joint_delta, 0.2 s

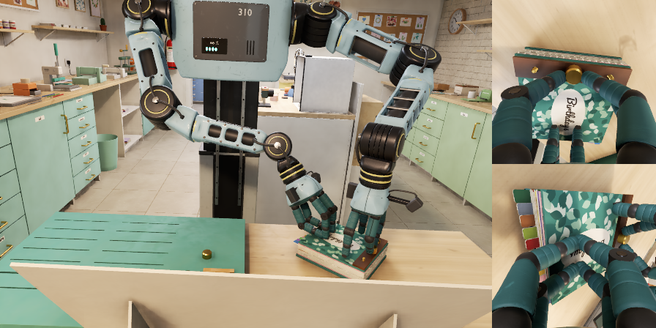R joints 33 -10 -84 67 10 -47 35, 385 240 47, 39 51 -77, 47 61 64, 0, tips 18 -1 127, 19 7 132, -19 8 133, -19 0 128. L joints 55 58 -84 93 -110 67 3, 446 307 59, 0 -1 -100, 83 -56 1, 15, tips 19 15 130, 19 -16 131, -19 -56 131, -19 56 131. Torso joints 833. Base. Camera 1062 40 441, -94 2 -33, 0 100 4

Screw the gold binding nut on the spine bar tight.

R500499500494501503499501t500517490i500464473m500462472r500527480 L509516484509510491220485t500495498i500508497m500500500r500500500 B500500500
